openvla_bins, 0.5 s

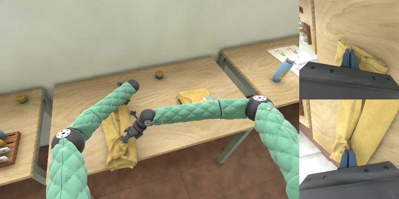R -135 221 965, -62 63 47, 53 -10 84, 3. L -244 48 1132, -67 61 43, 69 29 66, 3. Base. Camera 1725, 0 -64 -77

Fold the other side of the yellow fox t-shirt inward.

129 124 124 128 128 128 75 131 122 122 128 128 128 86 128 128 128
